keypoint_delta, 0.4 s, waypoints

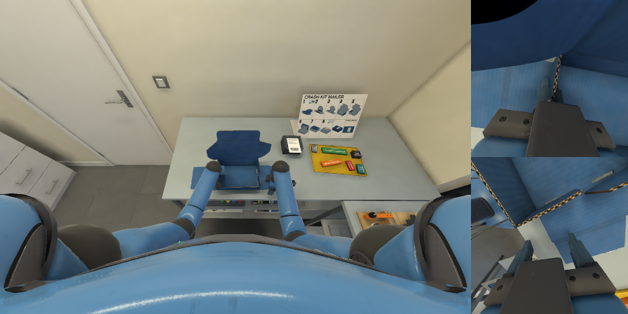R 206 866 339, -1 100 -1, 22 1 98, 71. L -109 888 448, -1 92 38, 100 0 2, 6. Base. Head 0 58. Camera 907, 0 85 53, 100 0 0

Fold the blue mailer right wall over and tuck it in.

R524499519474500503529500495 L500511502493500497506500497 B500500500
